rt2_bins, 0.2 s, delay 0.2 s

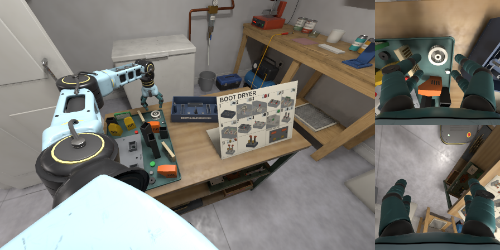R 382 -260 314, 0 0 -100, 0 100 0, 112, tips 19 -66 131, 19 66 131, -19 66 131, -19 -66 131. L 431 608 93, 0 0 -100, 84 -54 0, 61, tips 19 40 131, 19 -38 131, -19 -38 131, -19 37 131. Base. Head 42 48. Camera 111 54 603, 49 45 -75, 67 -74 0

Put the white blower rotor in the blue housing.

0 128 128 128 128 128 128 0 128 128 128 128 128 128 128 128 128 128 128 128 128 128 127 128 128 128 113 128 126 128 128 128 128 128 128 128 128 128 128 128 128 128 128 128
